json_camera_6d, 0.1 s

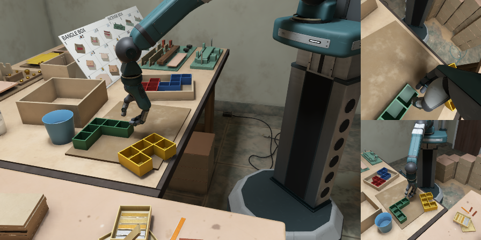R -173 -11 988, -56 63 54, 78 61 10, 21, tips 15 28 124, 21 64 126, 4 65 125. Base. Camera 555, -3 -87 -49
{"arm": {"position": [-0.173, -0.011, 0.988], "rotation": [0.273, -0.479, 0.834, 0.784, 0.614, 0.095], "gripper": 0.021, "thumb": [0.015, 0.028, 0.124], "index": [0.021, 0.064, 0.126], "middle": [0.004, 0.065, 0.125]}, "base": [0.000, 0.000, 0.000]}

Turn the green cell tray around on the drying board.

{"arm": {"position": [-0.171, 0.009, 1.000], "rotation": [0.274, -0.479, 0.834, 0.783, 0.615, 0.095], "gripper": 0.021, "thumb": [0.015, 0.028, 0.124], "index": [0.021, 0.064, 0.126], "middle": [0.004, 0.064, 0.126]}, "base": [0.000, 0.000, 0.000]}
